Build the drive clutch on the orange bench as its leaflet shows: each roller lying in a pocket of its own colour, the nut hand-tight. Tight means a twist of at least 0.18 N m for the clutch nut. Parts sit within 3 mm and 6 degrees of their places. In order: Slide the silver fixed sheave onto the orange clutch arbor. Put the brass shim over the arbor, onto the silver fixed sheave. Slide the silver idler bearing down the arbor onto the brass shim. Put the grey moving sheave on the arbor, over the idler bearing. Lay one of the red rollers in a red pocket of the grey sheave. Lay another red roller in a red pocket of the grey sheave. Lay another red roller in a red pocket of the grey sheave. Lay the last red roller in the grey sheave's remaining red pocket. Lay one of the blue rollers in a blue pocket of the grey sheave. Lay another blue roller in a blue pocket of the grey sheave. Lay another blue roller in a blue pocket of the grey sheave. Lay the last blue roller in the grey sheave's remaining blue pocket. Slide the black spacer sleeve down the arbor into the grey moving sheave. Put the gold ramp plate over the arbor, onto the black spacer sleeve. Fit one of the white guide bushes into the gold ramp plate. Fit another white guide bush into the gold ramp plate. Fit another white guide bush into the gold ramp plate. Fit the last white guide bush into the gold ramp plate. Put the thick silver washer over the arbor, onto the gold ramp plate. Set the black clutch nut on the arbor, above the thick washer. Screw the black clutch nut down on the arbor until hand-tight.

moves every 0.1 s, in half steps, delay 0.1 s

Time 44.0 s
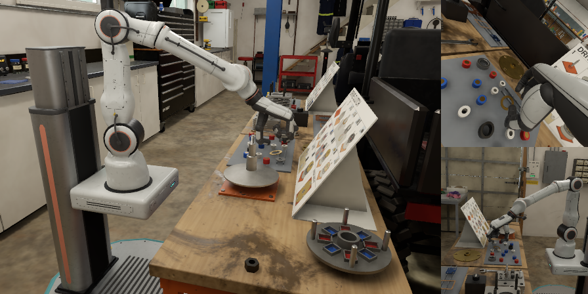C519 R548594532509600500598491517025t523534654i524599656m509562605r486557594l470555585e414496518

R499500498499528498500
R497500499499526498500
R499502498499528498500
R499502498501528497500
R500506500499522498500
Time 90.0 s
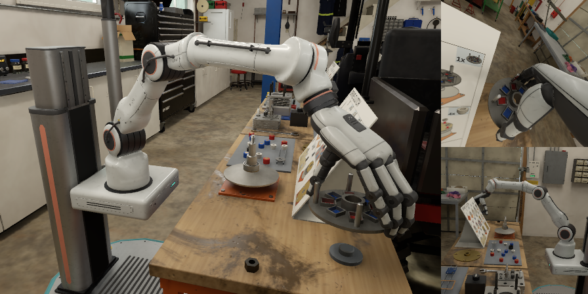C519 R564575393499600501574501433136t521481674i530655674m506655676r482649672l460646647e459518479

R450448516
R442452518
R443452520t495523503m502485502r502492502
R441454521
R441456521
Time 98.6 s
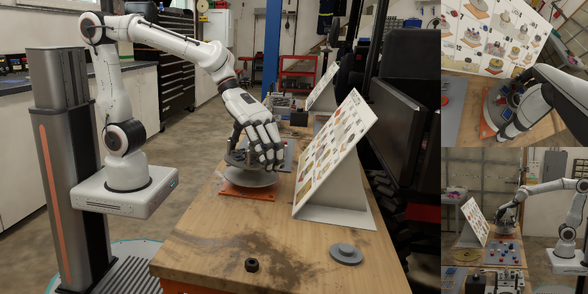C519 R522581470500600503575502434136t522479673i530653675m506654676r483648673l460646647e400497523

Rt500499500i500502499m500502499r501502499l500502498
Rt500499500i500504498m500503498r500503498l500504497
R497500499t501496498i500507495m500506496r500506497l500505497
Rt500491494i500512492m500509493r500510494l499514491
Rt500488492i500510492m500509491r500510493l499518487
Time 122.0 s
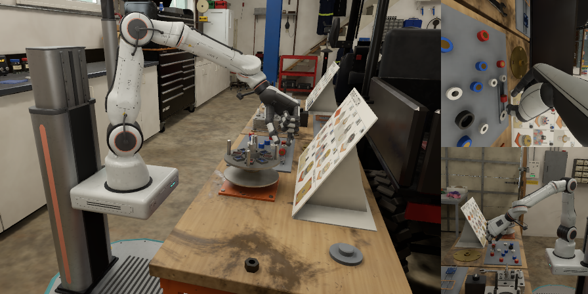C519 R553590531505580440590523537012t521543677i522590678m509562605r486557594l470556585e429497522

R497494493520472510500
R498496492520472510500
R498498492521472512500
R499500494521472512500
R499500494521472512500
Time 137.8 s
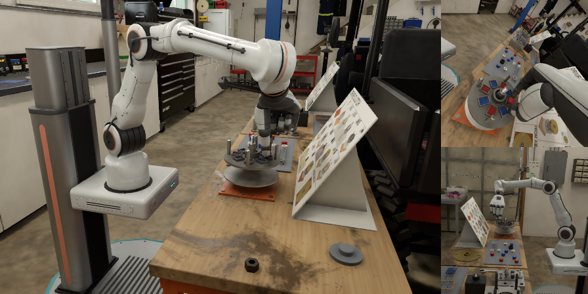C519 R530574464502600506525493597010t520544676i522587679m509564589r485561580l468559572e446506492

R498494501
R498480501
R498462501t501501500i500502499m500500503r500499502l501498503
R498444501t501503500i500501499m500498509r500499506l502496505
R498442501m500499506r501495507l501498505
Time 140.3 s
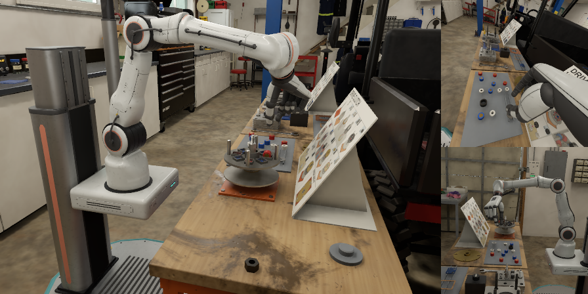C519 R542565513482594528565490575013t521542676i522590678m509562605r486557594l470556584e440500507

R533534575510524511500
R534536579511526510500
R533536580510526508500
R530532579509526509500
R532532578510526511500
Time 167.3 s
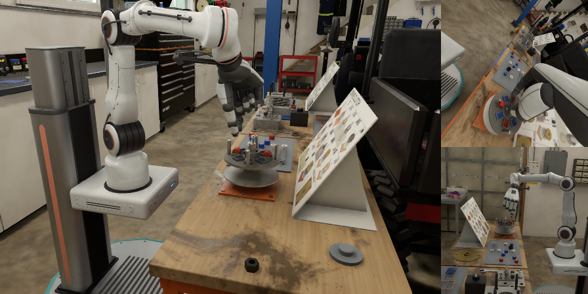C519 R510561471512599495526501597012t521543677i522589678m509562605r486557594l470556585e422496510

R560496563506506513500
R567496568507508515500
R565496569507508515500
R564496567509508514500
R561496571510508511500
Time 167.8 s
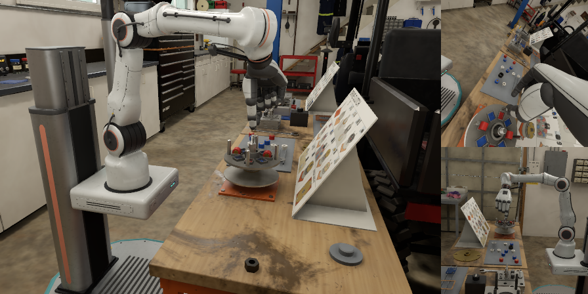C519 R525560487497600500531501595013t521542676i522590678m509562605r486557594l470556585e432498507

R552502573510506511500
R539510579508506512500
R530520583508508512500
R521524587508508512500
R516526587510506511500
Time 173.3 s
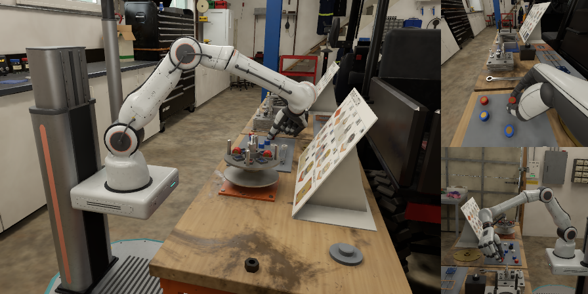C519 R551598576453583530553499585006t521546676i523585678m509562596r486558585l470557577e469514521

Rm500500496r499501497l500501497
Rm500501498r499502498l500501499
R497488499
R497468499
R497458495495502498500
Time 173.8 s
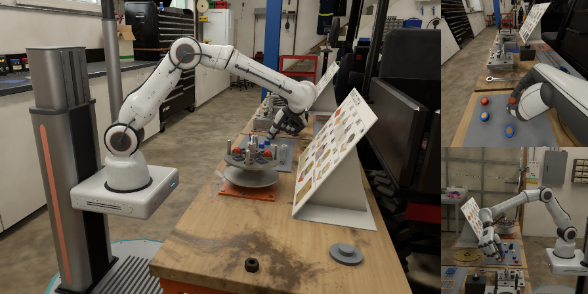C519 R551597576453583530553499585008t522545676i522585678m509563592r486559582l469559574e469514521

R499460487487506495500
R498472481481512491500t501506499i501494498
R496484478475516489500t501507499i501493498m500500499
R497494475473516488500t501509498i501492497m500500498r500501499l500500499
R497494475470516487500t501510497i502491497r500501498
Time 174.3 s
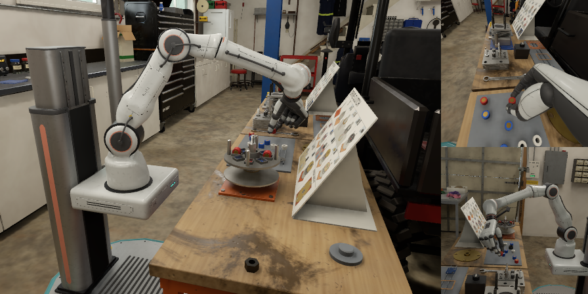C519 R551590571461590521561509578008t522545677i522585678m509563592r486560582l469559574e460508521

R497494475470516487500t501511497i502490497l500501498
R497494475470516487500t501512497i502488497m500501499r500501498
R497496475470516487500
R497496475470516487500
R497496475471516489500
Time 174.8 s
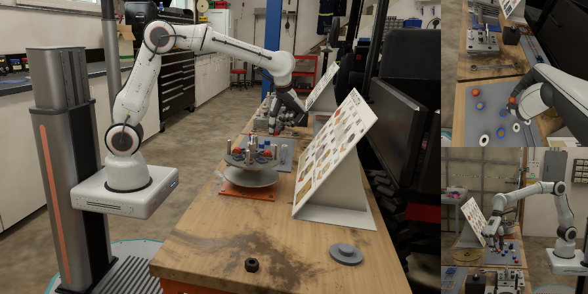C519 R551590564472596501575521563007t522546676i523585678m510564589r486561579l469560572e448503523

R499496474470516487500
R498498477470516487500
R498498477470516487500
R497498475470516487500
R499498474470516487500
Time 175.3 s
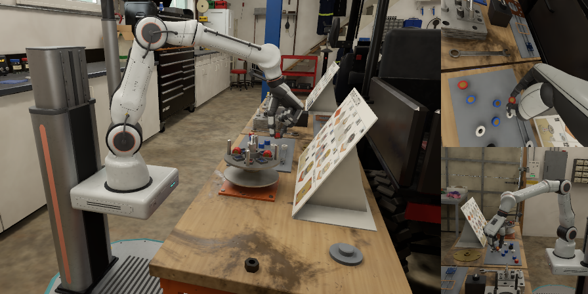C519 R552590556481596479586527544007t522546676i523585678m510564589r486561579l469560572e441500524

R500498476471516489500
R500500476469516490500
R499502474468518488500
R500502476468518488500
R498502477469516490500
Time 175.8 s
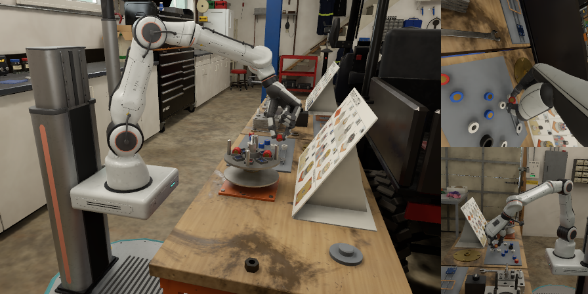C519 R553590550485590459594526524007t522546676i523585678m510564589r486561579l469560572e439500527

R499502474469516490500
R499502474469516490500
R499504474469518490500
R501504473469518490500
R503504474469516490500
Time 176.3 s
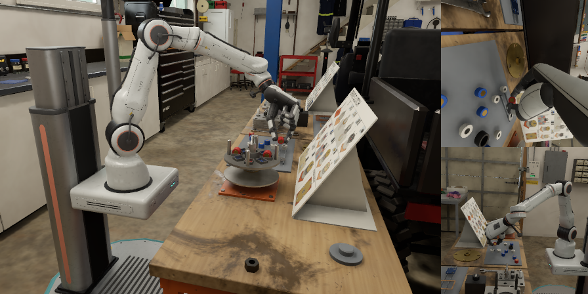C519 R553590542485578439598520501007t522546676i523585678m510564589r486561579l469560572e442501532

R503504474469516490500
R501504473469518490500
R501508473471516489500
R501514478474514492500
R498522486482510495500
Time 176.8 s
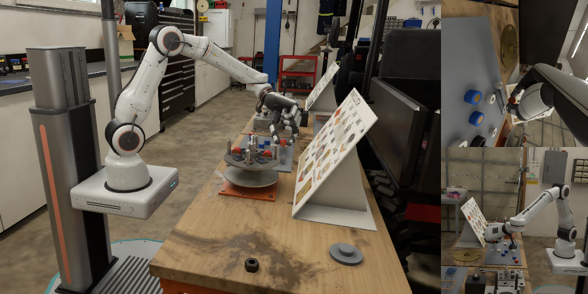C519 R554591535482562423598507482007t522546676i523585678m510564589r486561579l469560572e450506538

R498528492
R498522496
R497512497t501509498i501490497m500500499
Rt501505499i500494498
R497498499t501504499i500495499m500499501r499500501l501499501
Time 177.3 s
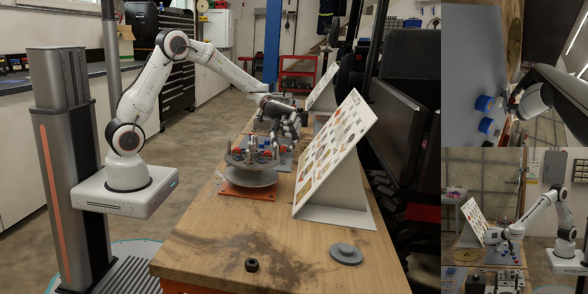C519 R554597532480556420597503478008t522546676i522585678m510564589r486561579l469560572e455509541

Rm500499502
R497500499m499499503r500499502l501499502
R497504499i501495498
R498506501
R500506500
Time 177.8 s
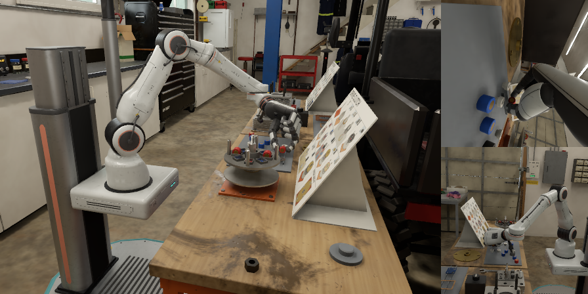C519 R554597533480556420597503478008t523545677i522585678m509563591r486560582l469559574e455509542

R499506498
R497508499
R497508499
R498508501
R497498499t500507498i500495498
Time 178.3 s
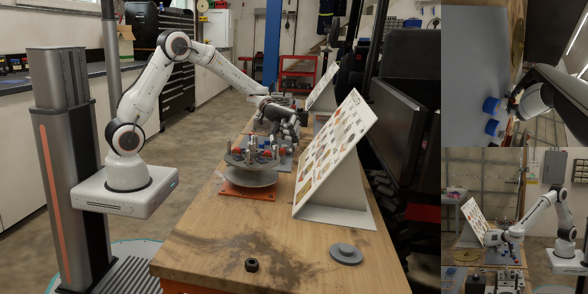C519 R554599533480556420597503478008t522545677i522585678m509563592r486560582l469559574e456510542

Rt501508498i501494499m500500499r500501499
Rl500500499
R499498498m500501498r499501498
Rl500501499
hold
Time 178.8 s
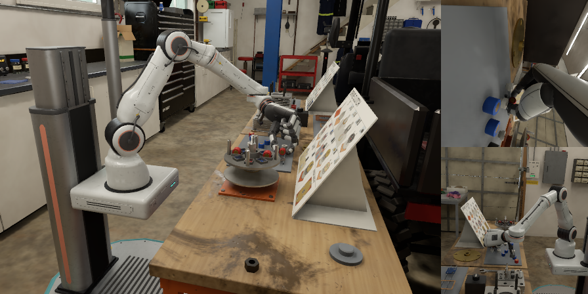C519 R554599533480556420597503478007t522546676i523585678m509563591r486561581l469559573e456510542

Rt501506499i500494498m500500499l500500499
Rt500503499i500497499
Rt500499500i500501500m500500501l500499500
Rm500500501
Rt500499500i500502500
Rt500498500i500502500
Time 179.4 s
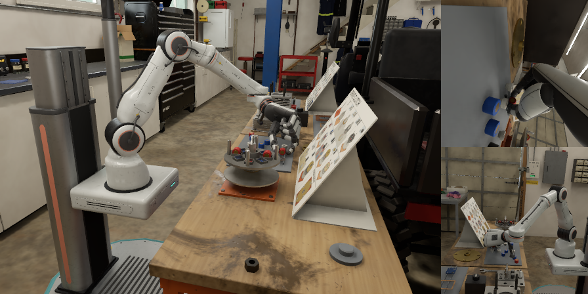C519 R554599533480556420597503478009t522544676i523586678m509564590r485561580l468559573e456510542

Rt500498500i500502500
hold
Ri499503500m500499502r500499502l501500502
R497486499m500500503
R497470499m500500503r500499502
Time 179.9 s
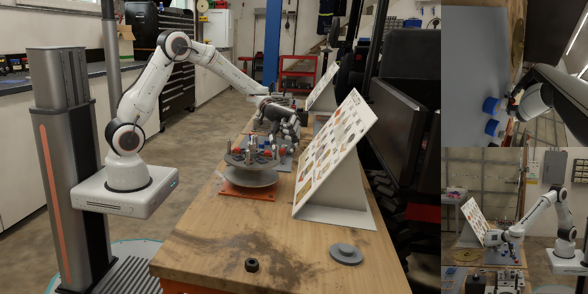C519 R554599533480556420597503478013t522542676i523588678m509564590r485561580l468559573e456510542

R497462499503494503500t500501500m500500503r500499503l501500502
R497468497510484507500i500499500m500500503l502498507
R493476494516476510500m500497507r501496505
R490484493520472510500m500498507r501496505l500500504
R491490495522472510500m500500504r501497505l500500502
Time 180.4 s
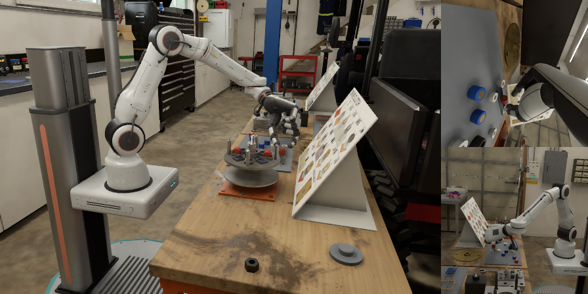C519 R554592533485560421599509488012t522543676i522591679m509563596r486558586l470556580e449505537

R493492494522472510500m500500503r500500503l501499503
R493490494520470510500m500500503r500501502l501498503
R492490493522470510500m500500503r500501502l500500502
R492490493522470510500m499501503l500500501
R494490492522472510500r499501502
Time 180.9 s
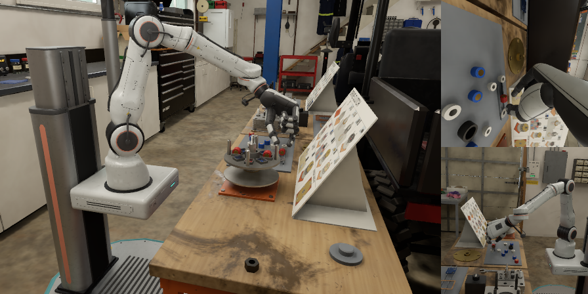C519 R553591532499572431596519518011t522543676i522590679m509561603r486556591l470555584e435499527

R494490492523472511500
R496490491523472511500m500500501r500501502
R496492491522472510500r500501501
R496494491522472510500
R496494491520472510500
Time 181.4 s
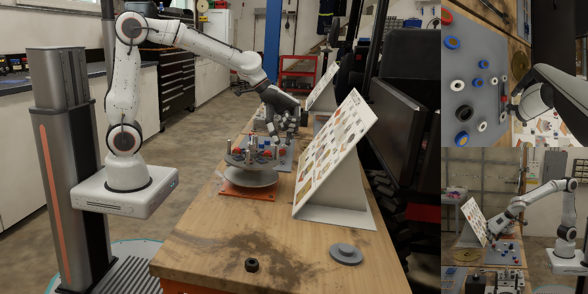C519 R552589531507584447585523547012t522543676i522590679m509562605r486557594l470556584e426496521

R498498492521472512500
R499502494523470511500
R499502494523470511500
R499502494521472512500
R499502494521472512500
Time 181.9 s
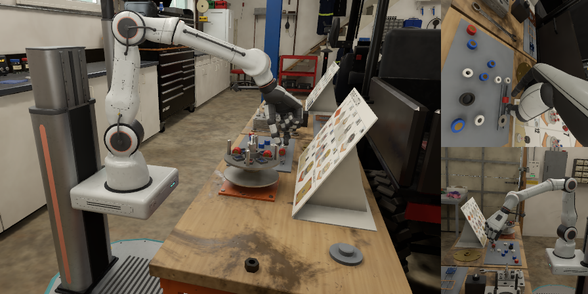C519 R552589530511593465566519573011t522543676i522590679m509562605r486557594l470556584e427497518

R499502494521472512500
R502502495521472512500
R502504495521470512500
R499504494521470512500
R499504494521474512500
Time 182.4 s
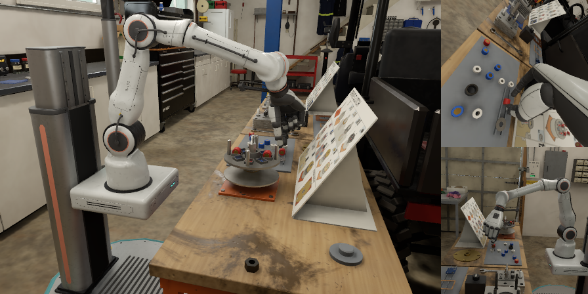C519 R552590529509598483544511589011t522543676i522590679m509562605r486557594l470556584e438499516

R500502496518476511500
R500502496513480509500
R499502498510486508500
R499502498
R497500499503498503500
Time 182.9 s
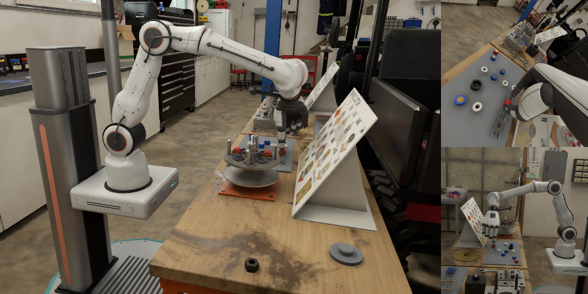C519 R553591529502600501521499598011t522543676i522590679m509562605r486557594l470556584e450503512

hold
hold
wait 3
R498500501
hold
hold
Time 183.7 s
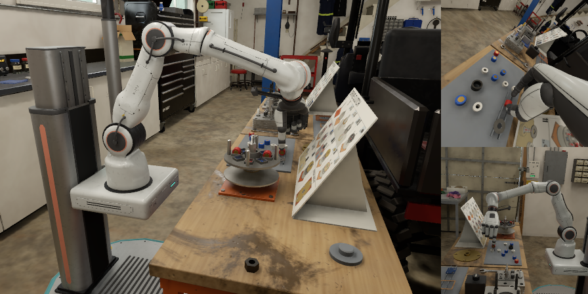C519 R553591529500600502520497598011t522543676i522590679m509562605r486557594l470556584e452504511

hold
R497500499
R497504499
R499510498
R499512498
R499514498
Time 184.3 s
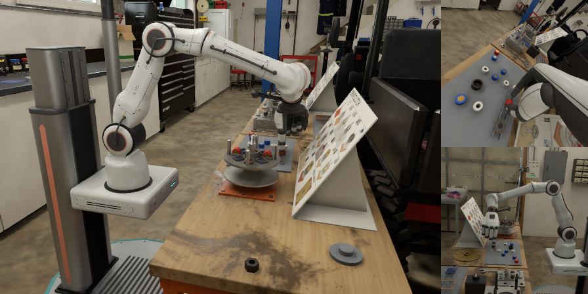C519 R553593529500600502520498598011t522543676i522590679m509562605r486557594l470556584e452504511

R499512498
R499508498
R499504498
hold
hold
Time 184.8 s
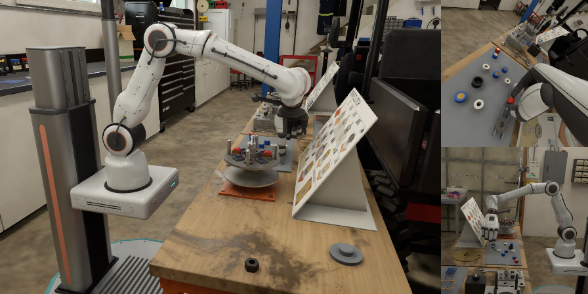C519 R553596528500600503520497598011t522543676i522590679m509562605r486557594l470556584e453505511

R497498499
hold
Rt500502500i500496499
Rt499504500i500494500
hold
Rt500504500i500495500
Rt500504500i500494500
Rt501500500i500498499
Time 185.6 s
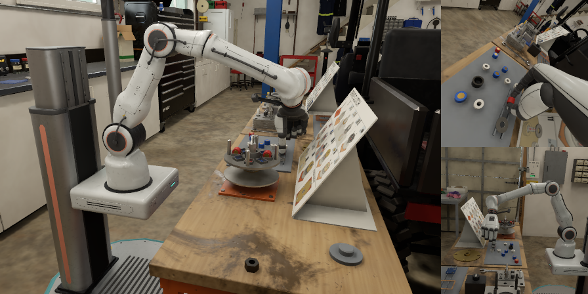C519 R553596528500600502520497598005t521547677i522584679m509562606r486557594l470556584e453505511

Rt500504499i501494498m500500499r500500499l500500499
Rt501509497i502490496m500499495r500500496l501500496
Rt501513496i502488496
Rm500500495r500500496l501501496
Rt501513496m500500495r500500496l501501496
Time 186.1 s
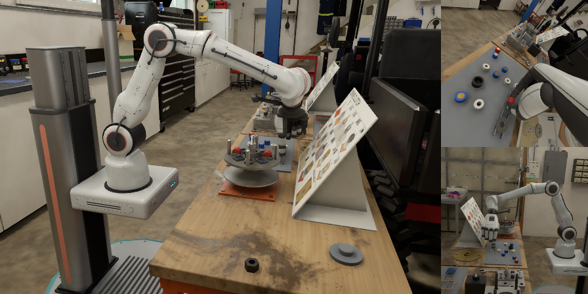C519 R553596528500600502520498598003t521547676i523582678m509561602r486557590l470556581e453505511

Rr500500496
Rt501512497m500500496r500501496l500501497
Rm500500496r500501496l500501497
hold
R497494499m500500496r500501496l500501497
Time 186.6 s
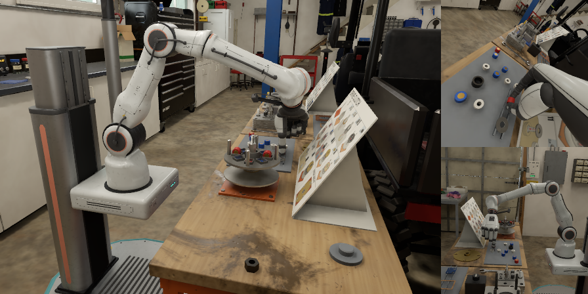C519 R553596528500600502520497598003t521548676i523582678m509562596r486557584l470558576e453505511

R497478499m500500496
R497458499
R493444494497508499500m500501497r499502498l500501499
R486442489497518499500
R481454482497526499500
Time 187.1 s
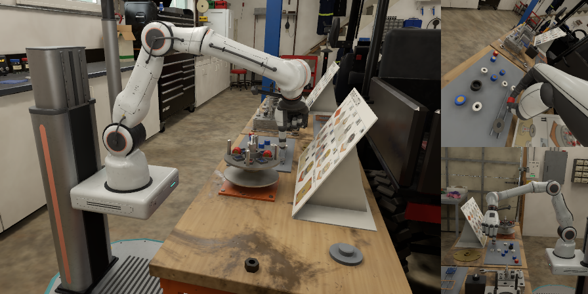C519 R553589528501600502523498597003t521548676i523582678m509562590r486559580l469559573e450503511

R478466477497532499500
R477472475497536499500
R476470476497536499500
R477470478495536498500
R478472477495536498500
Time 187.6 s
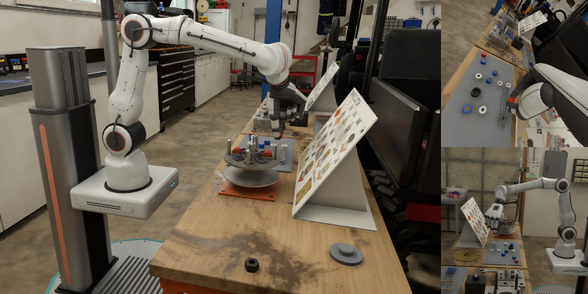C519 R547579522501600499551500586003t521548676i523582678m509563589r486560580l469560572e434498513

R478470477495536498500
R476470476495536498500
R477470478497536497500
R478472477497534497500
R478472477495536498500
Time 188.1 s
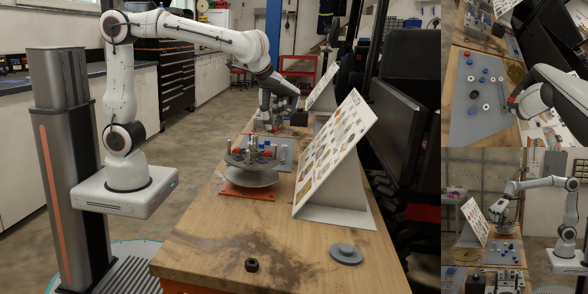C519 R541572517502600495577501563003t521548676i523582678m509563589r486560580l469560572e418496517

R478472477495536498500
R478470477496536500500
R477472475496536500500
R477476469493534499500
R474482459493534499500
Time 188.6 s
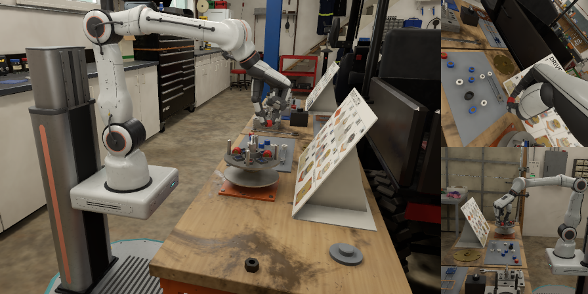C519 R536564510501600492595502533003t521548676i523582678m509563589r486560580l469560572e404496520

R473488442496536500500
R474494429496536500500
R473496422494536501500
R471496423494536501500
R470500426494534501500
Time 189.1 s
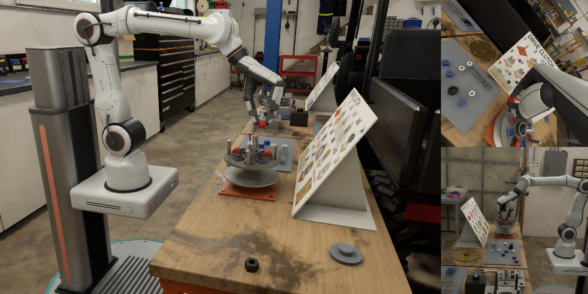C519 R529561494499599489600501499003t521548676i523582678m509563589r486560580l469560572e397498522

R474508430494530501500
R484528450496522500500
R491548476496512502500
R496550491
R499538498
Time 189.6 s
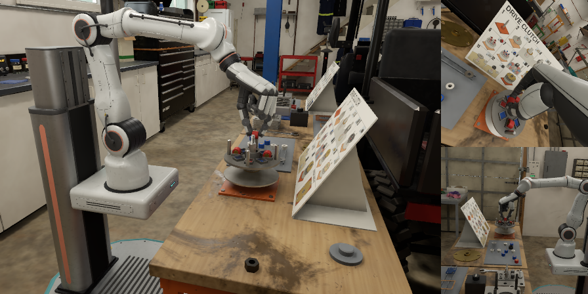C519 R524565480497599488597500476003t521548676i523582678m509563589r486560580l469560572e395498524

R498520501
Rt502513496m500501500r500502499
hold
hold
hold
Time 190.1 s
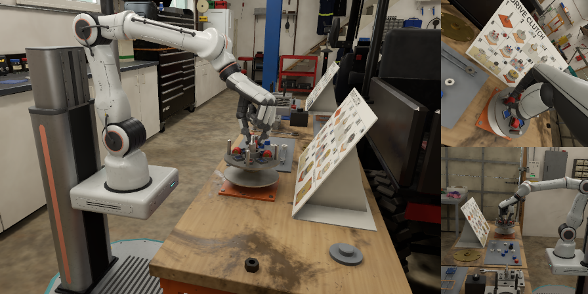C519 R523572480496599486597501475003t521548676i523582678m509564589r486561579l469560572e395498524

hold
R501500497
hold
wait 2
R500502500
R503504501
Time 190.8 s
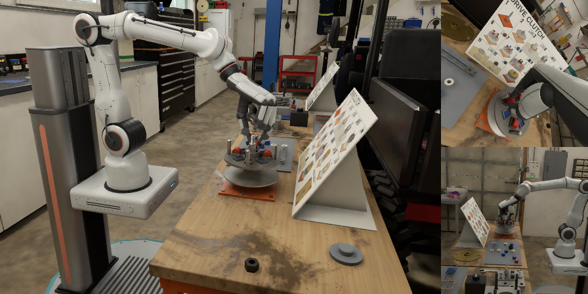C519 R523572479496599486597501475003t521548676i523582678m509564589r486561579l469560572e396498524

R503504501
R502502499
hold
hold
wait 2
R497502499
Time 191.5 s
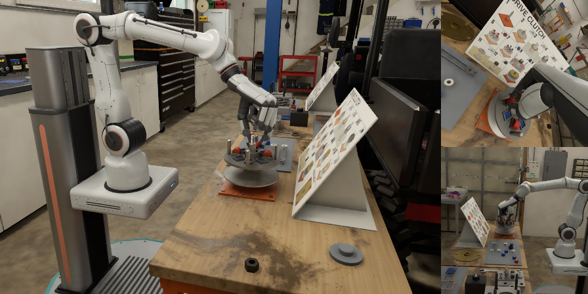C519 R524573480496599486597501475003t521548676i523582678m509564589r486561579l469560572e396498524

hold
R498502501
R498504501
hold
R499504498
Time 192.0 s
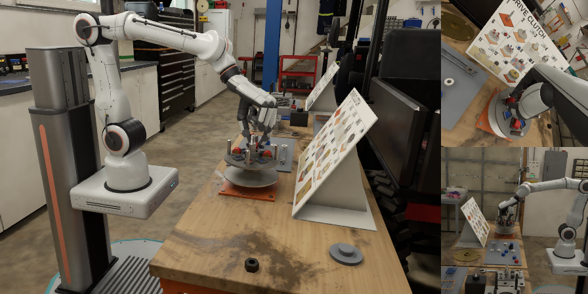C519 R524574480496599486597501475003t521548676i523582678m509564589r486561579l469560572e396498524

R500506500
R500500500
hold
Ri501491497
hold
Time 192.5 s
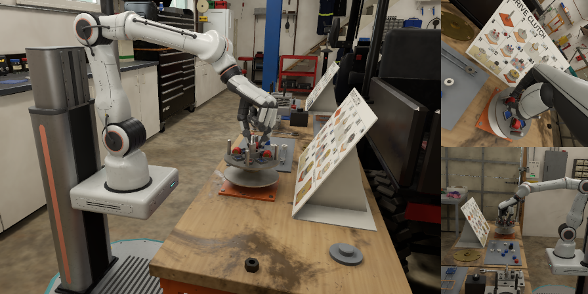C519 R524574480496599486597501475001t522550676i523581677m509564589r486562579l469560572e396498524

hold
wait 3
R497500499
hold
hold
R498500501
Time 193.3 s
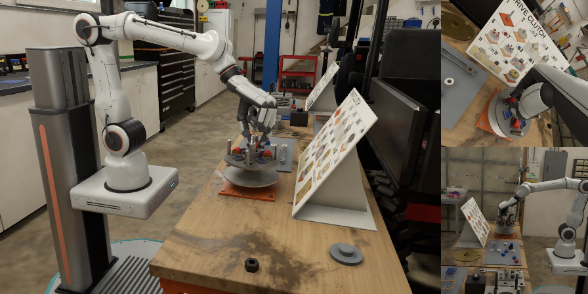C519 R524574480496599486597501475001t522550676i523581678m509564589r486562579l469560572e396498524

hold
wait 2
R497500499
R497502499
R500504500
R500504500
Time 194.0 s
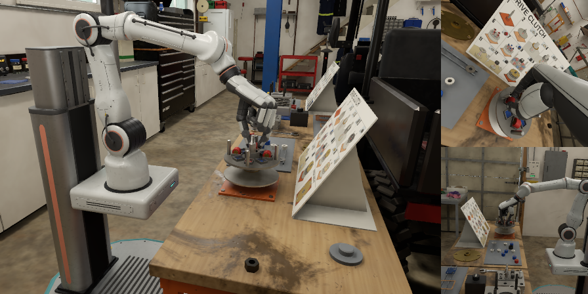C519 R523574480496599486597501475001t522550676i523581678m509564589r486562579l469560572e396498524

R497504499
R497504499
hold
hold
Rt501510497
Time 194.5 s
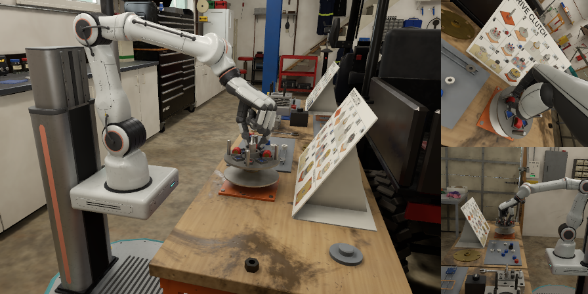C519 R523575480496599486597501475001t522550675i523581678m509564589r486562579l469560572e396498524

Rt501505499i501495499
Rt500499500i500501500
hold
Rt500498500i500501500
Rt500498500i500502500
Rt500497500
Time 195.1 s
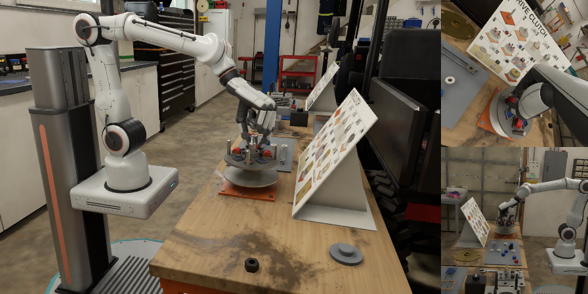C519 R523576480496599486597501475004t522549676i523583678m509564589r486562579l469560572e396498524

hold
hold
R500490500t500498500
R500474500
R499454498t500501500
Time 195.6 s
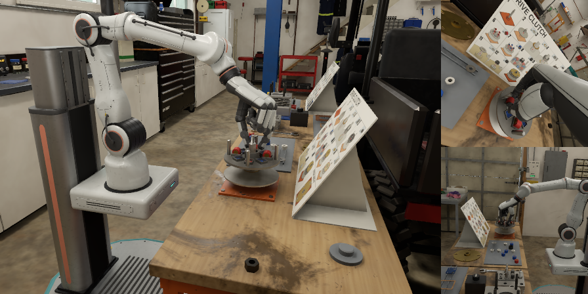C519 R523574480496599486597501475007t522546675i523585678m509564589r486562579l469560572e396498524

R499436498i499501500m500499503r500499502l500499502
R500438500t500500501i499502500m500499508r500497506l501497504
R500458500i500503500m500499508r500495507l501497508
R500478500t500498501i500502500m500500506r500496510
Rm500502505r500499508l500499507
